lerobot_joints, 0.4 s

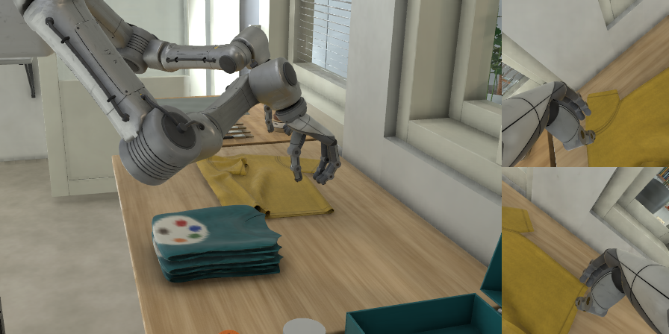R joints 28 29 -45 101 15 -80 54, 628 -157 81, -10 0 -99, 99 0 -10, 29, tips 15 29 134, 25 73 135, 7 73 135, -11 74 132. L joints 36 31 -46 95 26 -76 49, 668 159 97, -14 1 -99, -99 9 14, 29, tips 15 -28 134, 25 -73 135, 6 -73 135, -11 -74 131. Torso joints 827. Base. Camera 162 -1319 532, 26 91 -33, 96 -27 1
{"right_j1.pos": 28.0, "right_j2.pos": 28.7, "right_j3.pos": -44.5, "right_j4.pos": 101.3, "right_j5.pos": 15.2, "right_j6.pos": -79.7, "right_j7.pos": 53.9, "right_grip.pos": 27, "right_thumb_x.pos": 14.9, "right_thumb_y.pos": 28.6, "right_thumb_z.pos": 134.1, "right_index_x.pos": 24.9, "right_index_y.pos": 73.2, "right_index_z.pos": 135.1, "right_middle_x.pos": 6.5, "right_middle_y.pos": 73.4, "right_middle_z.pos": 134.9, "right_ring_x.pos": -11.2, "right_ring_y.pos": 74.0, "right_ring_z.pos": 131.5, "left_j1.pos": 35.7, "left_j2.pos": 31.2, "left_j3.pos": -46.5, "left_j4.pos": 95.5, "left_j5.pos": 25.6, "left_j6.pos": -76.0, "left_j7.pos": 48.8, "left_grip.pos": 28, "left_thumb_x.pos": 14.8, "left_thumb_y.pos": -27.8, "left_thumb_z.pos": 134.0, "left_index_x.pos": 24.9, "left_index_y.pos": -73.1, "left_index_z.pos": 135.3, "left_middle_x.pos": 6.4, "left_middle_y.pos": -73.1, "left_middle_z.pos": 135.3, "left_ring_x.pos": -11.4, "left_ring_y.pos": -73.6, "left_ring_z.pos": 131.1, "t1.pos": 826.7, "forward.pos": 0.0, "left.pos": 0.0, "turn_left.pos": 0.0}

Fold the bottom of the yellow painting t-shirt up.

{"right_j1.pos": 28.1, "right_j2.pos": 28.5, "right_j3.pos": -44.6, "right_j4.pos": 100.2, "right_j5.pos": 14.2, "right_j6.pos": -78.6, "right_j7.pos": 54.1, "right_grip.pos": 28, "right_thumb_x.pos": 15.2, "right_thumb_y.pos": 28.3, "right_thumb_z.pos": 134.2, "right_index_x.pos": 24.9, "right_index_y.pos": 73.5, "right_index_z.pos": 135.1, "right_middle_x.pos": 6.4, "right_middle_y.pos": 73.7, "right_middle_z.pos": 135.0, "right_ring_x.pos": -11.1, "right_ring_y.pos": 74.0, "right_ring_z.pos": 131.5, "left_j1.pos": 37.3, "left_j2.pos": 30.6, "left_j3.pos": -47.0, "left_j4.pos": 91.8, "left_j5.pos": 26.7, "left_j6.pos": -72.0, "left_j7.pos": 45.1, "left_grip.pos": 28, "left_thumb_x.pos": 14.8, "left_thumb_y.pos": -27.1, "left_thumb_z.pos": 133.7, "left_index_x.pos": 24.9, "left_index_y.pos": -73.0, "left_index_z.pos": 135.3, "left_middle_x.pos": 6.4, "left_middle_y.pos": -73.3, "left_middle_z.pos": 135.1, "left_ring_x.pos": -11.4, "left_ring_y.pos": -73.2, "left_ring_z.pos": 131.0, "t1.pos": 826.6, "forward.pos": 0.0, "left.pos": 0.0, "turn_left.pos": 0.0}
